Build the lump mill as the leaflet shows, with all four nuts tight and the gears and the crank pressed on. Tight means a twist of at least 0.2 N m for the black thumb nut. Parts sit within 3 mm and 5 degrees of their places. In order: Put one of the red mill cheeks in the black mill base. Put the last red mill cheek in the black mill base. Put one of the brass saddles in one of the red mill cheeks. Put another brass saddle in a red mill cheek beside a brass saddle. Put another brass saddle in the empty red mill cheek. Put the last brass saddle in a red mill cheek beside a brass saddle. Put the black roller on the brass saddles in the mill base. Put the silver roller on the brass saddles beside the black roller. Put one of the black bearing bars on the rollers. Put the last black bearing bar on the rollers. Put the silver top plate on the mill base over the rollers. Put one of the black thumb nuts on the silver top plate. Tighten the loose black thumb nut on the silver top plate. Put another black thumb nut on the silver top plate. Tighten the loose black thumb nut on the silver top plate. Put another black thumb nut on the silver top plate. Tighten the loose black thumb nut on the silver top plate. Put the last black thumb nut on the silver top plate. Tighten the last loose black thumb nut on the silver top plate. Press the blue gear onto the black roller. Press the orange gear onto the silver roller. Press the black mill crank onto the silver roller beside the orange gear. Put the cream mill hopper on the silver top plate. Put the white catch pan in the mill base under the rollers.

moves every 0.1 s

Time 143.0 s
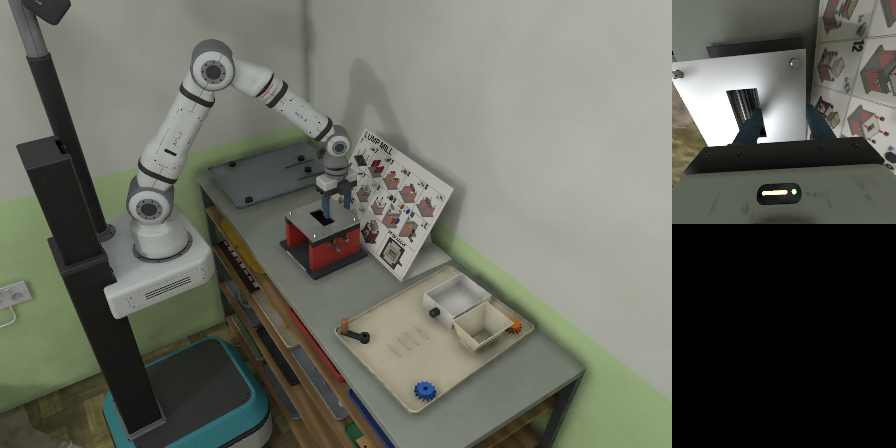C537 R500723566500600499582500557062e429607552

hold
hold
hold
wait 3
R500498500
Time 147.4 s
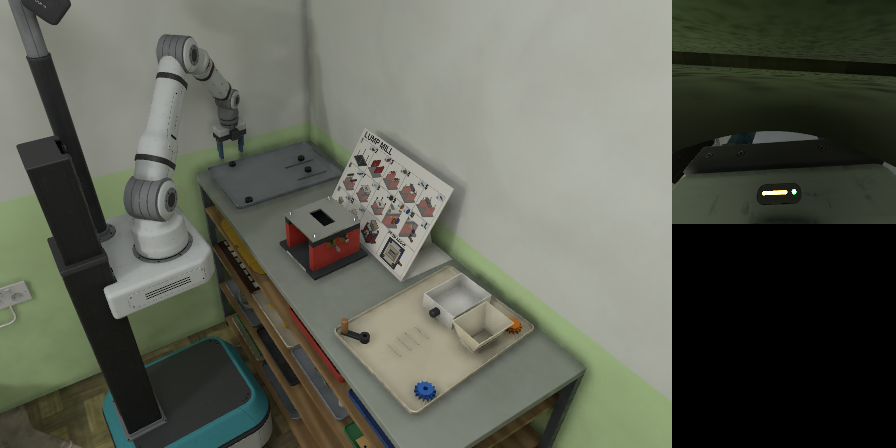C537 R402739684493599509578500563072e392620610

hold
hold
R500503500500501500462
R500506500500503500500
R500508500499504500500
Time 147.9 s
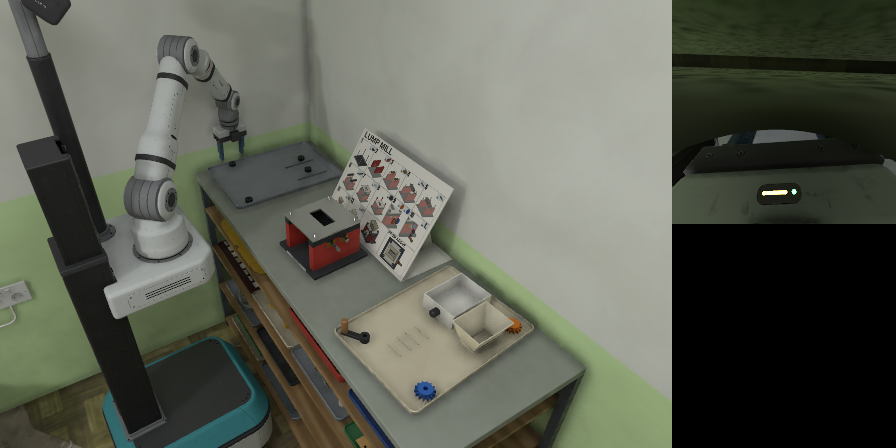C537 R402741684493599509580500561066e392621611

R500508500499504500500
R500508500500504500500
R500508500500504500500
R500509500500503500500
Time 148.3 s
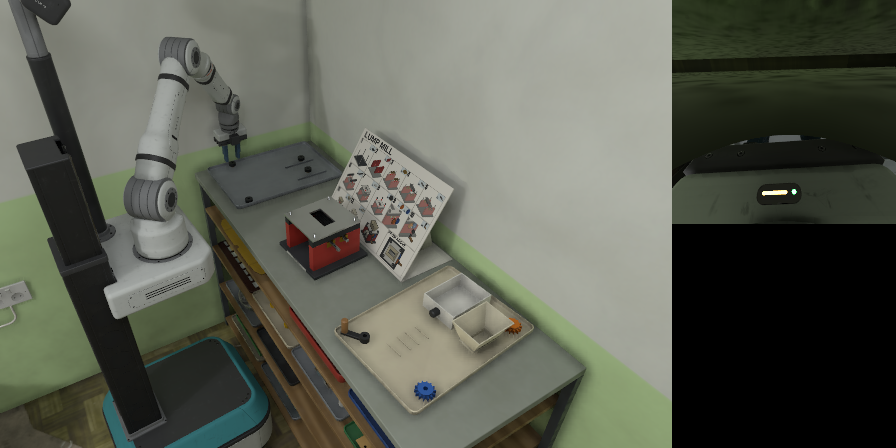C537 R402745685494599509583500556034e392622612

R500510500500502500500
R500513499
R500513499
R500509500
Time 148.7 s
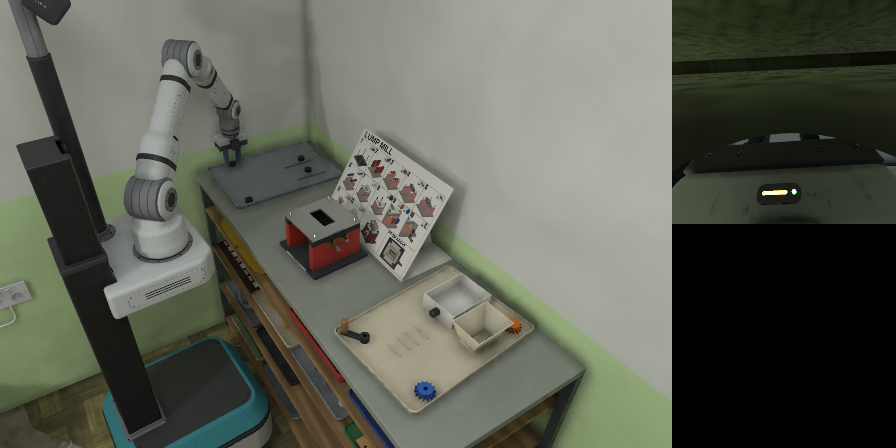C537 R402750684494599509584500555034e393625615

hold
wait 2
R500500500500500500466
hold
hold
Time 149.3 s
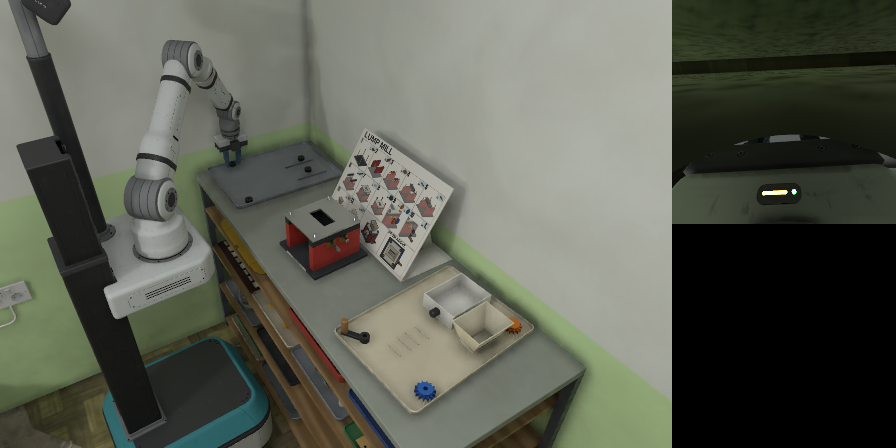C537 R402750685494599509584500555029e393625615

hold
hold
hold
R500494500
R500484500
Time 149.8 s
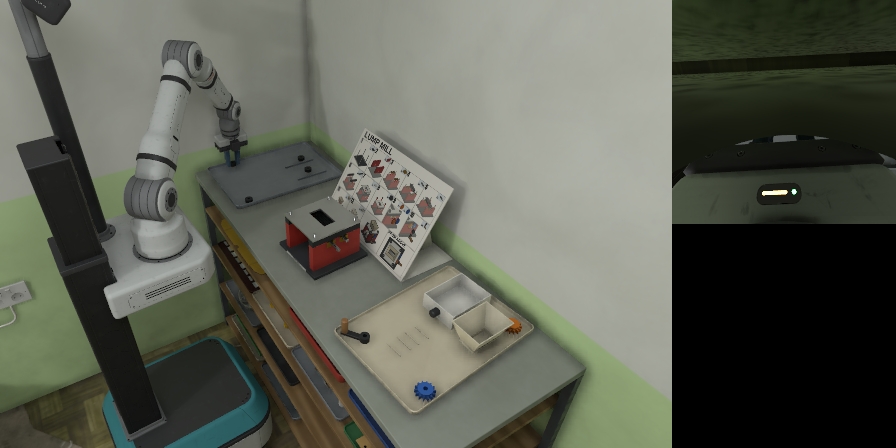C537 R402749685494599509584500555025e393625615

R500474499
R500469499
R500466499
R500464500
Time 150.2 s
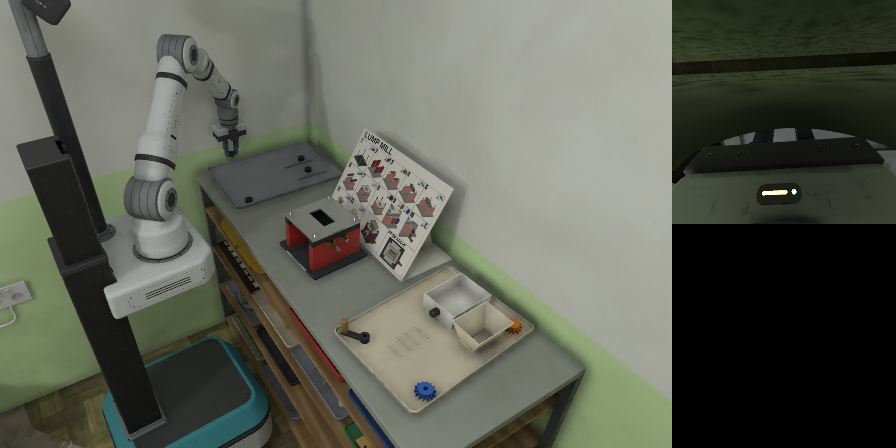C537 R402737684494599509584500555025e392619609

R500466500
R500471500
R500481501
R500491501
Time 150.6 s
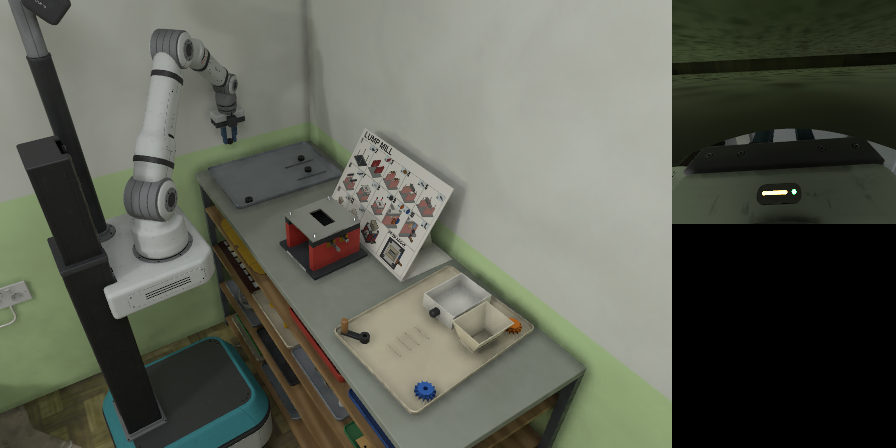C537 R403725684494599509584500555025e391614604

hold
hold
R501488497
R504476491
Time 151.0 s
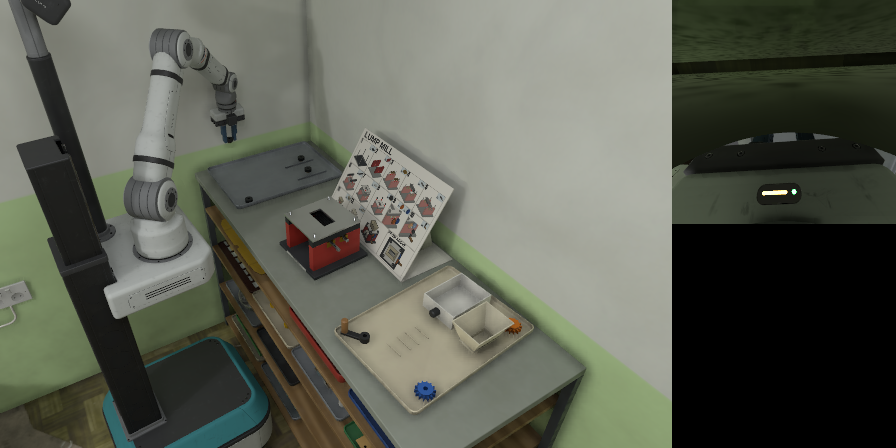C537 R403724684494599509584500555025e390613603

R513469477500499500500
R521471462500498500500
R527478451500495500500
R529486445499493500500
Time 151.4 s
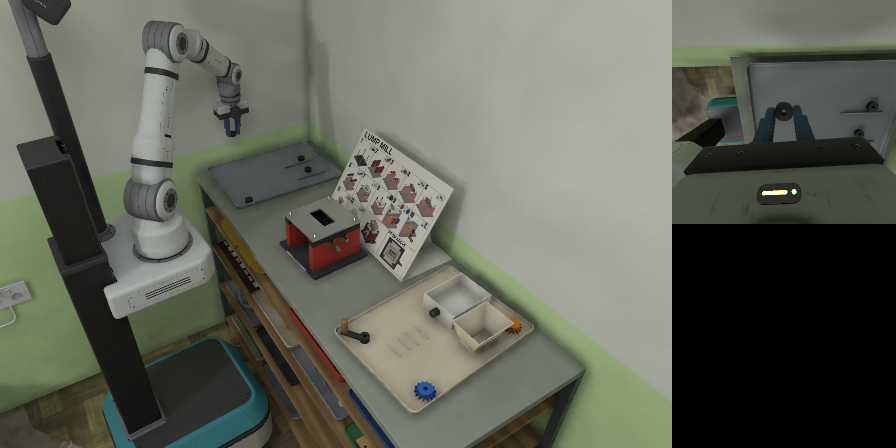C537 R410712670494599510582500558025e391605589

R530493443499491500500
R531497442499490500500
R531499442499489499500
R531499442499488499500
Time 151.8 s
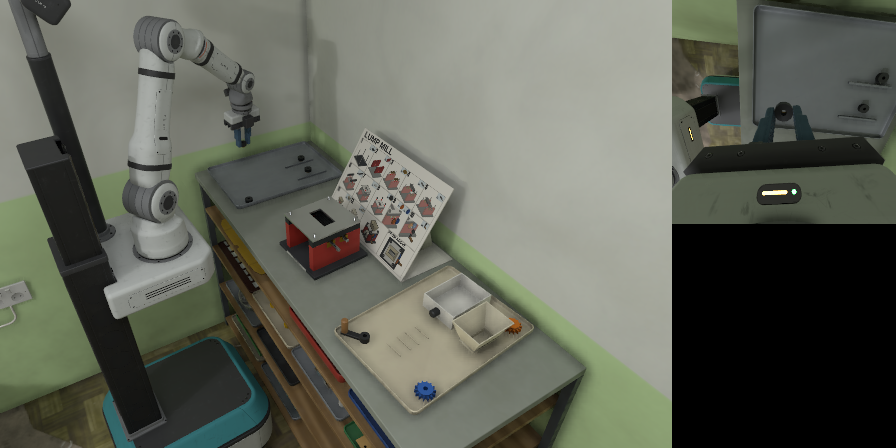C537 R423710646492599508573500569025e393598573

R531500442499487499500
R531500441499487500500
R531500442499487500500
R531500443500487499500
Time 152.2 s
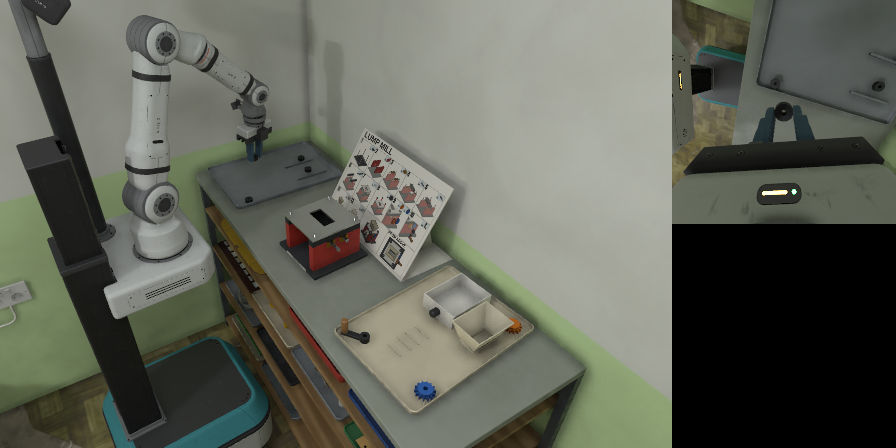C537 R435710621491599507559500581025e393595561

R532501442500487499500
R533501441499488500500
R533501441499488500500
R532501442499489499500
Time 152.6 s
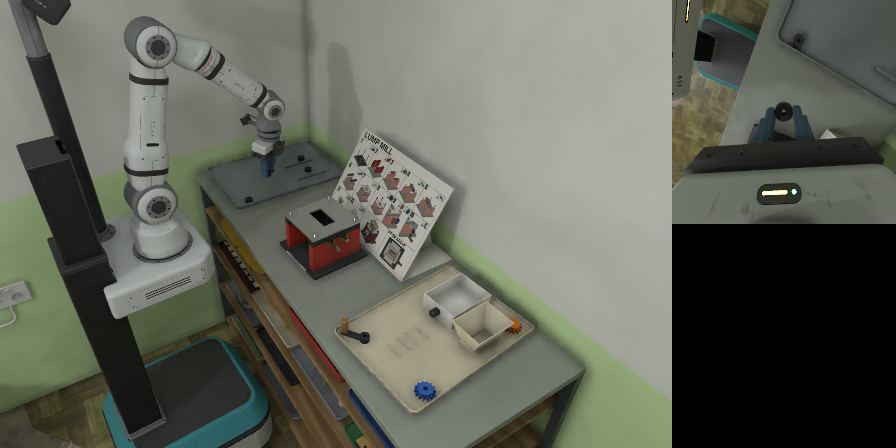C537 R448710597490599506544499590025e394594554

R531501441499490499500
R531502442499491500500
R530503447499492500500
R527505454499495500500
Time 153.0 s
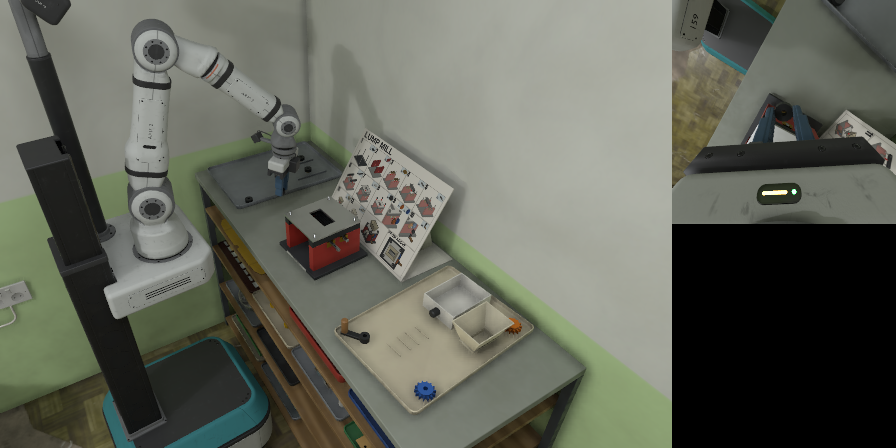C537 R461711573489599504532499595025e399595549

R521507465
R514509476499499499500
R508506487499499499500
hold
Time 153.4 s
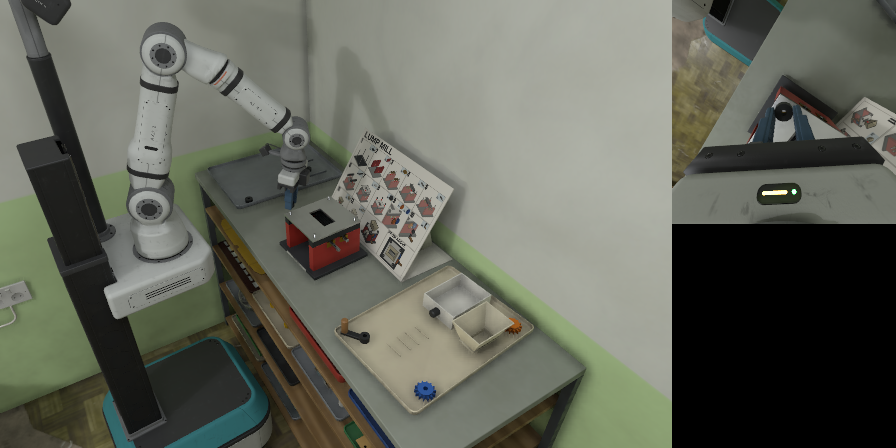C537 R467714562490599503530500596025e404596547

hold
hold
R500504500
R500508500
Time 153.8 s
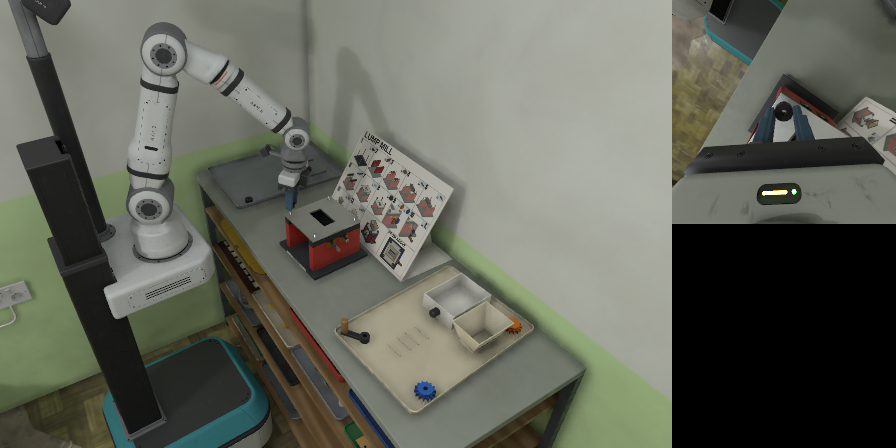C537 R467714562490599503529500596025e404596547

R500509500
R500507501
R499506500
R500506500500503500500
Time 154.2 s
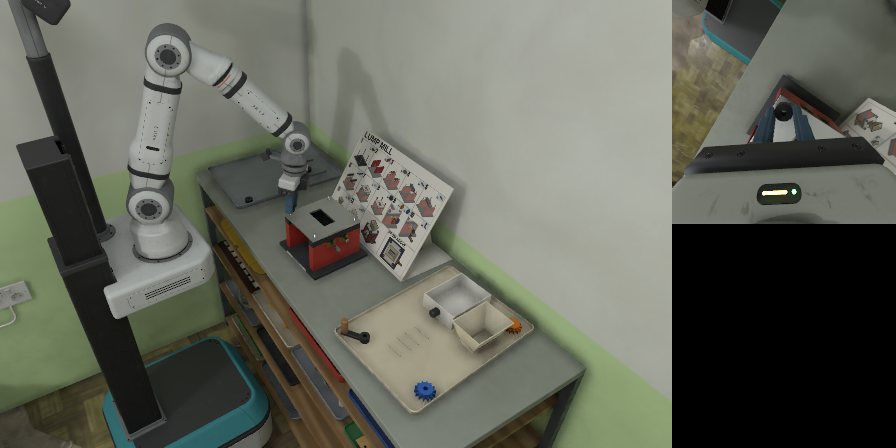C537 R467717562490599503529500596025e406597548

R500505499500515500500
R500502499500527500500
R500502499500534500500
R500502499500536500500
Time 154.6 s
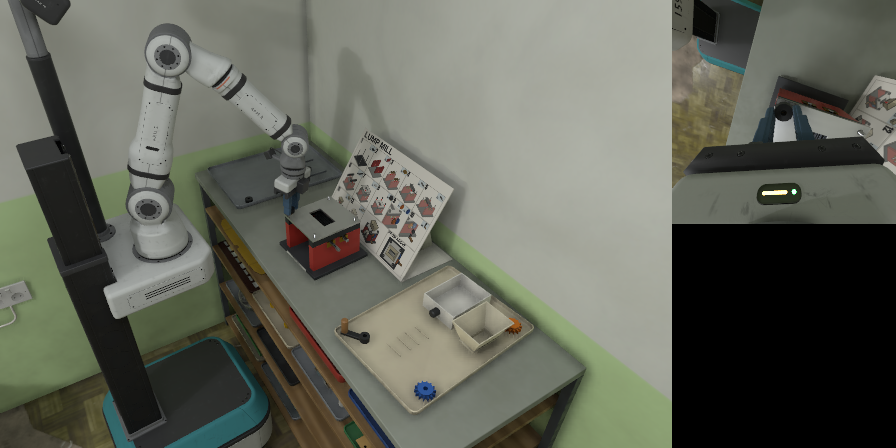C537 R466718562491599507558500581025e406596547

R500502499500537500500
R500502499500537500500
R500501499500537500500
R500501499500537500500
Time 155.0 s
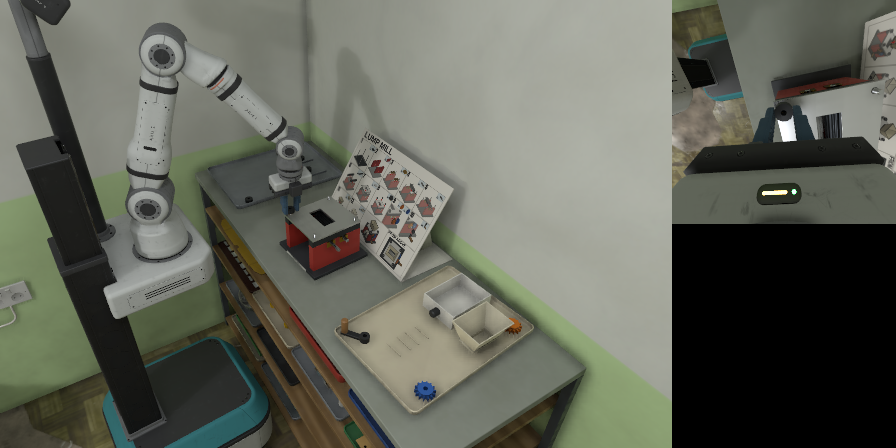C537 R466718563496599510591500541025e404596546

R499501499500536500500
R499501499500534500500
R500501499500522500500
hold
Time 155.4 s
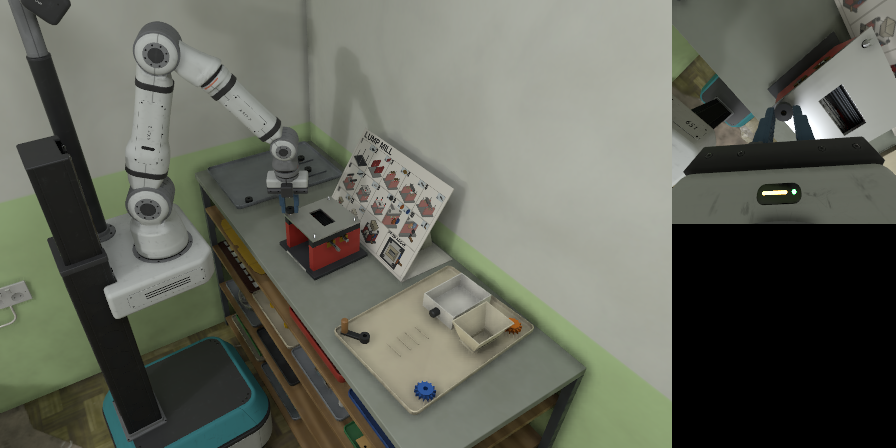C537 R466718563500599511600500498025e401595546

hold
hold
R500501499499501500514
R500501499499501500513
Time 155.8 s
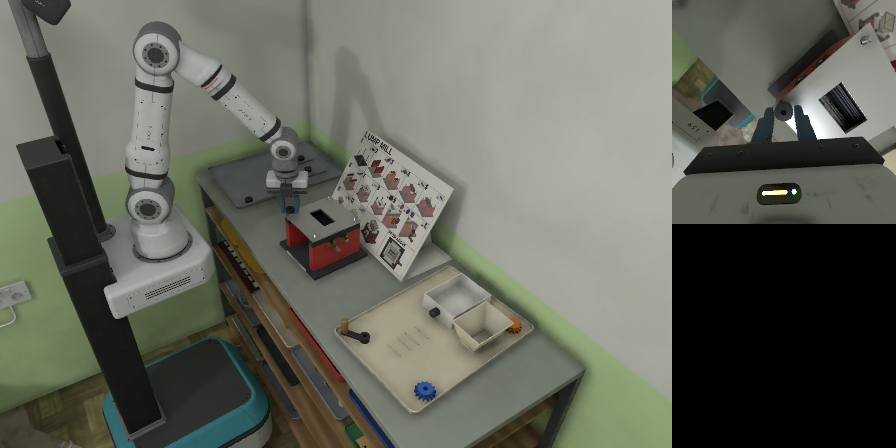C537 R466718563501599511600500496033e401595546

R500501500500500500500
hold
hold
hold
R500501500496500500500
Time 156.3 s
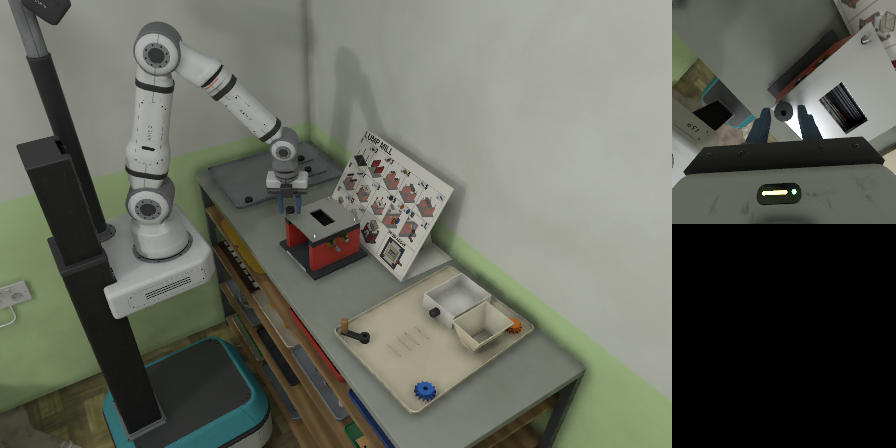C537 R466719563500599511600500496038e401595546

R500504502490500501500
R502505500489500500500
R506503496494500500500
R506500498
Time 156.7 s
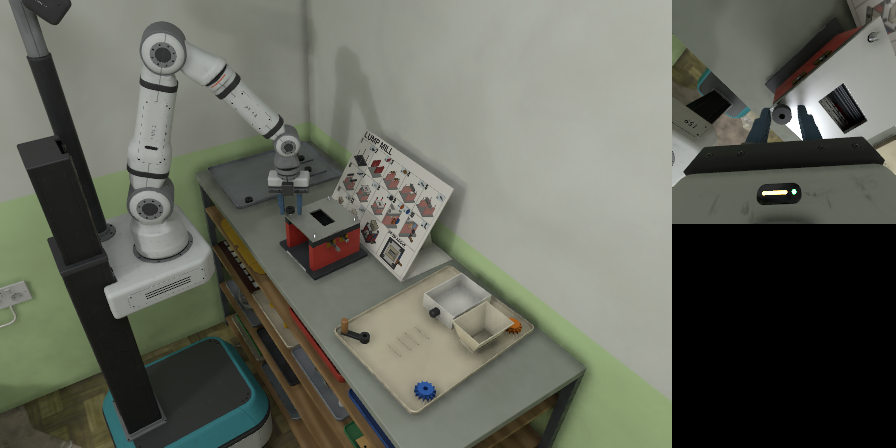C537 R467720562500600499600500496038e403596548

R504499508
R505499517
R512499518
R518499511
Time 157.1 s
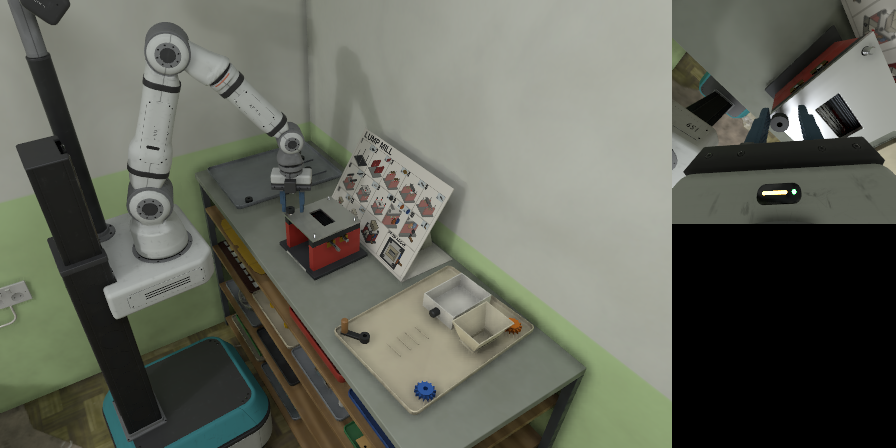C537 R469720567499600499600501496041e406597550

R524499502
R523498490
R511499481
R501499477
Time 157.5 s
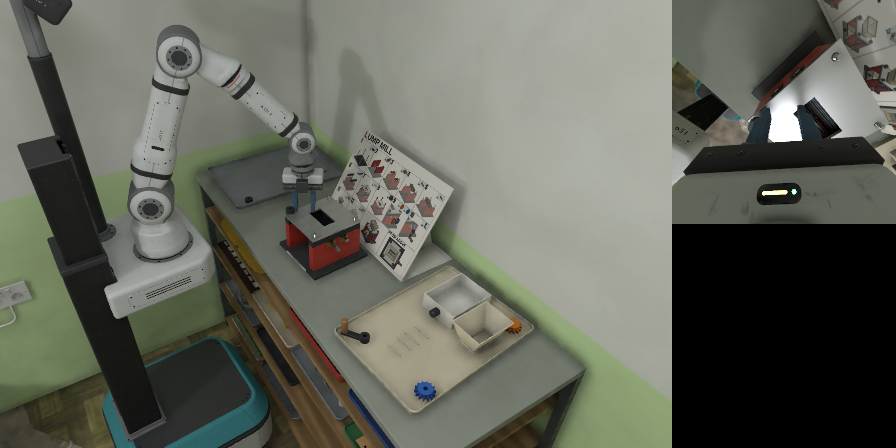C537 R477720565500600500600500495037e410598550

R495499476
R489499481
R481499488
R477499498
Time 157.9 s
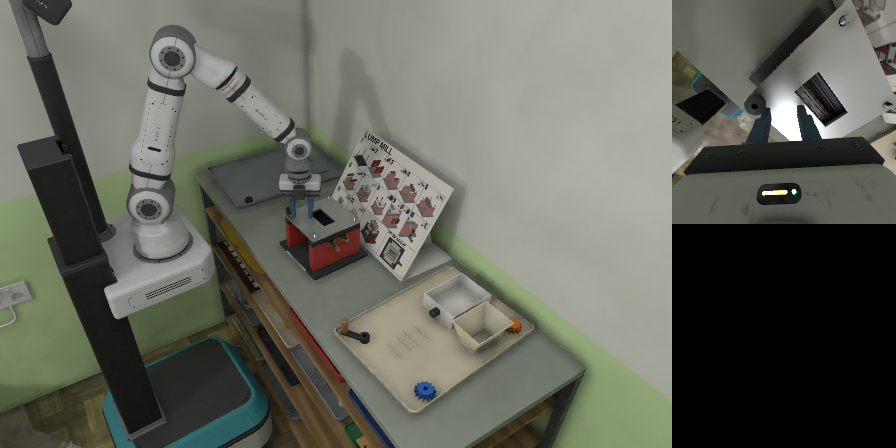C537 R474720558501600499600499496037e407597547

R480499509
R488499518
R496499524
R504499523
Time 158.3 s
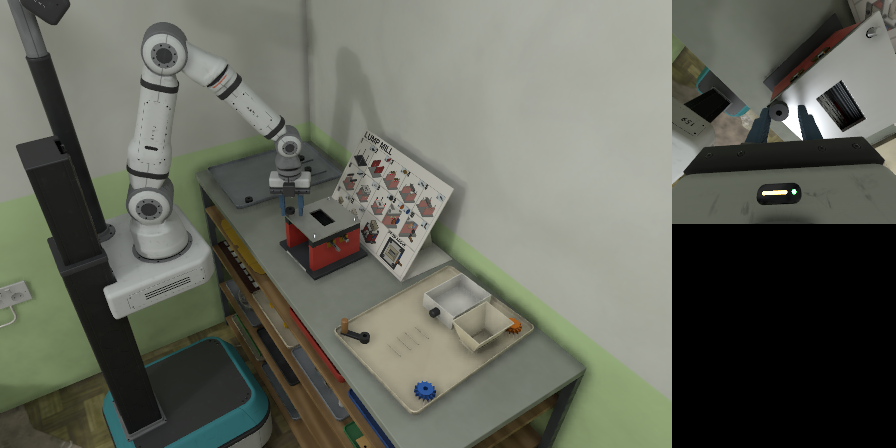C537 R468720563500600498600500496039e404596548

R510499519
R517498512
R524498504
R523498492
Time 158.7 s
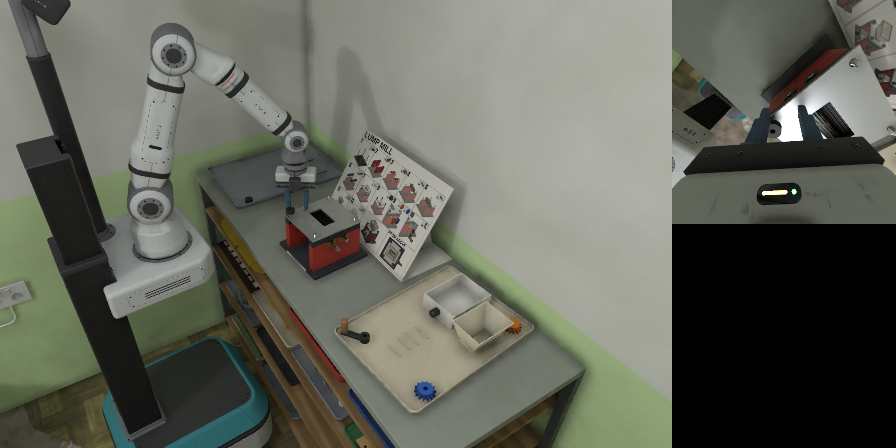C537 R473720569499600499600501496039e409598551

R513498482
R503498477
R497498475
R490499480
